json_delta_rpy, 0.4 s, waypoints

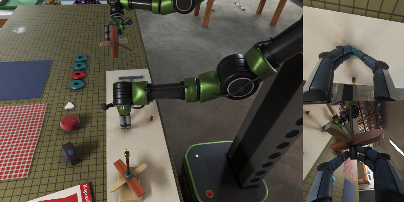R 672 -273 233, 25 96 -10, 30 2 95, 14, tips 0 -16 145, 12 15 145, -12 14 146. L 637 32 18, 0 0 -100, 5 -100 0, 9, tips 0 13 145, 12 -12 146, -12 -14 147. Base. Camera 638 618 712, -13 -71 -70, -99 14 4

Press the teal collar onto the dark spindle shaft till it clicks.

{"right": {"position": {"x": 0.0, "y": 0.0, "z": 0.2}, "grip": 0.00, "thumb": {"thumb_x": 0.0, "thumb_y": 14.5, "thumb_z": -5.3}, "index": {"index_x": 0.0, "index_y": -11.8, "index_z": -4.7}, "middle": {"middle_x": 0.0, "middle_y": -14.3, "middle_z": -6.2}}, "left": {"position": {"x": 0.3, "y": -0.1, "z": 1.0}, "grip": 0.00, "thumb": {"thumb_x": 0.0, "thumb_y": -29.4, "thumb_z": -17.5}, "index": {"index_x": 0.0, "index_y": 24.4, "index_z": -12.7}, "middle": {"middle_x": 0.0, "middle_y": 27.5, "middle_z": -14.5}}, "base": {"forward": -0.1, "left": 0.0, "turn_left": 0.0}}
